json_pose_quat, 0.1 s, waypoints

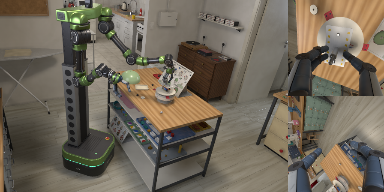R 505 -362 325, 62 -12 -78, -78 -1 -62, 72, tips 0 -45 145, 12 44 147, -12 44 147. L 706 266 200, -11 -13 -99, 55 82 -17, 36, tips 0 26 146, 12 -26 147, -12 -27 147. Base. Camera 1009 -1755 1093, -22 86 -47, 95 29 9
{"right": {"position": [0.505, -0.362, 0.325], "rotation": [0.192, -0.654, 0.678, -0.273], "gripper": 0.072, "thumb": [0.000, -0.045, 0.145], "index": [0.012, 0.044, 0.147], "middle": [-0.012, 0.044, 0.147]}, "left": {"position": [0.706, 0.266, 0.200], "rotation": [0.034, -0.290, -0.953, 0.078], "gripper": 0.036, "thumb": [0.000, 0.026, 0.146], "index": [0.012, -0.026, 0.147], "middle": [-0.012, -0.027, 0.147]}, "base": [0.000, 0.000, 0.000]}

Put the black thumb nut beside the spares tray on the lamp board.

{"right": {"position": [0.505, -0.361, 0.325], "rotation": [0.193, -0.656, 0.677, -0.272], "gripper": 0.073, "middle": [-0.012, 0.045, 0.147]}, "left": {"position": [0.705, 0.268, 0.240], "rotation": [0.034, -0.298, -0.951, 0.077], "gripper": 0.035, "middle": [-0.012, -0.026, 0.147]}}
